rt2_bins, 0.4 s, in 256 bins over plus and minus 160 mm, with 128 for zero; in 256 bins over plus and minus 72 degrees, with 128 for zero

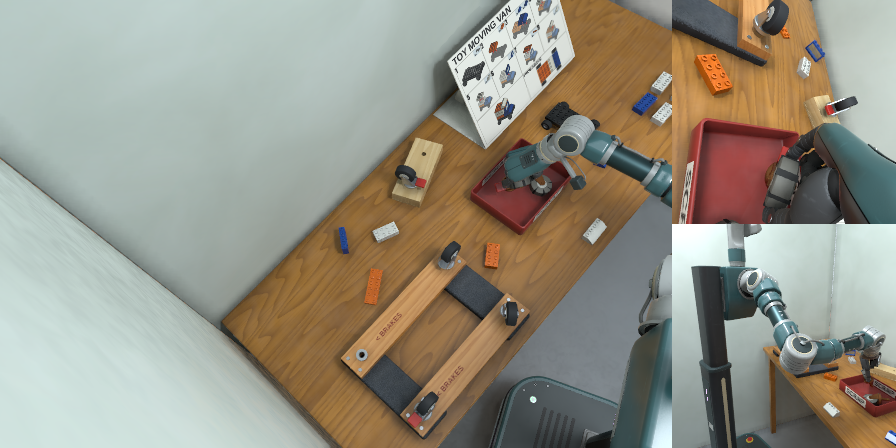R 368 -499 92, 2 -20 -98, 83 55 -10, 29, tips 14 17 124, 16 76 125, 6 45 63, -10 43 56, -22 42 51. Base. Camera 358 271 1413, 28 -34 -90, -91 -38 -14

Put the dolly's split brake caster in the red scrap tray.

0 123 136 105 128 128 128 219 129 127 129 128 129 128 128 128 128 128 128 128 128 128 128 128 128 128
